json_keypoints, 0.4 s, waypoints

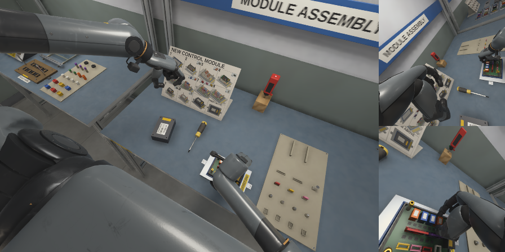R 451 -16 912, -8 0 -100, 94 -32 -8, 8, tips 15 28 123, 25 61 125, 6 45 63, -14 42 56. L 488 329 1224, 0 0 -100, -76 65 0, 16, tips 18 -24 108, 26 -69 109, 6 -44 75, -13 -40 67. Base. Head 29 56. Camera 113 35 1649, 49 27 -83, 48 -88 0
{"right": {"points": [460.8, -15.0, 1031.1, 437.7, -11.0, 912.6, 464.5, -20.1, 910.4], "thumb": [15.2, 28.1, 123.3], "index": [24.8, 61.0, 124.8], "middle": [5.6, 45.0, 63.4], "ring": [-13.5, 42.5, 56.4]}, "left": {"points": [488.1, 329.4, 1344.2, 473.8, 340.7, 1224.2, 501.6, 317.2, 1224.1], "thumb": [17.7, -23.7, 107.7], "index": [26.0, -69.2, 109.2], "middle": [5.6, -43.9, 74.7], "ring": [-13.1, -40.3, 66.9]}, "base": [0.0, 0.0, 0.000], "head": [0.505, 0.973]}

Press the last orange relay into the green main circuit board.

{"right": {"points": [460.9, -15.1, 1037.5, 438.5, -11.4, 918.9, 463.8, -20.1, 916.8], "thumb": [15.7, 29.9, 122.9], "index": [24.7, 60.3, 124.7], "middle": [5.6, 45.1, 63.4], "ring": [-13.4, 42.1, 56.7]}, "left": {"points": [488.1, 329.2, 1344.4, 473.7, 340.6, 1224.4, 501.6, 317.0, 1224.4], "thumb": [17.8, -23.3, 107.7], "index": [25.6, -68.6, 109.6], "middle": [5.6, -43.9, 74.8], "ring": [-13.1, -40.2, 67.0]}, "head": [0.503, 0.972]}
